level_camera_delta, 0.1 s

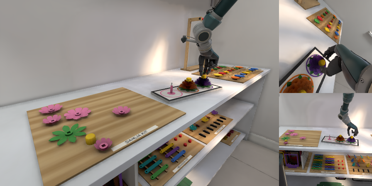R 345 171 768, -1 100 0, 77 1 64, 35, tips 15 22 124, 24 72 125, 6 71 125, -10 41 66, -21 39 60. Base. Camera 261, -1 35 94, 100 2 0

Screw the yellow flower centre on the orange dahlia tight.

R501505500500500499499t500500500i500500500m500500500l500500500 B500500500
